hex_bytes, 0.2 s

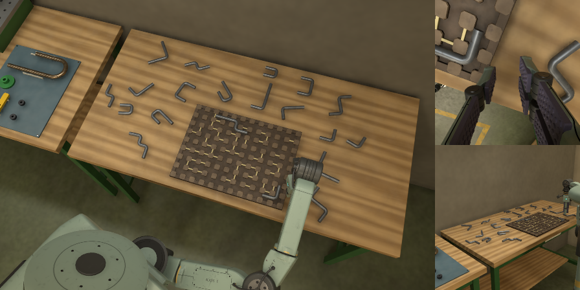R 233 1261 349, 0 100 1, 99 0 10, 28. Base. Camera 1332, -3 92 39, 100 3 0

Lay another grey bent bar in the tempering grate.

7AE8D97F27F67FA640C42800800800
